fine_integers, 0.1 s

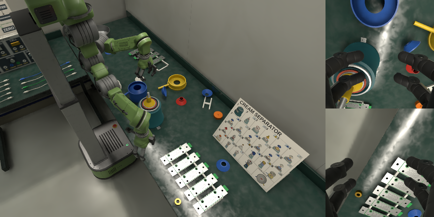R 97 -642 987, 0 0 -100, 86 51 0, 79, tips 19 -47 147, 18 48 147, -18 48 147, -18 -48 147. L 366 -226 1030, 0 0 -100, 99 13 0, 47, tips 19 33 138, 18 -30 137, -18 -31 138, -18 30 138. Base. Camera -102 -1126 1919, 35 54 -77, 83 -56 -2
9681,-64239,98697,-15538,-27273,18,7926,1855,-4745,14652,1842,4781,14673,-1842,4804,14655,-1842,-4800,14660,36558,-22647,102962,-20673,-23624,-5,4705,1885,3284,13795,1842,-3021,13741,-1842,-3058,13768,-1842,3018,13769,0,0,0

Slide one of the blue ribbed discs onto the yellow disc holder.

9673,-64231,98702,-15539,-27275,11,7864,1856,-4725,14652,1842,4773,14680,-1842,4771,14655,-1842,-4767,14661,34928,-25340,104178,-21130,-23314,-23,5582,1885,3684,13695,1842,-3621,13641,-1842,-3658,13668,-1842,3618,13669,-4,8,1
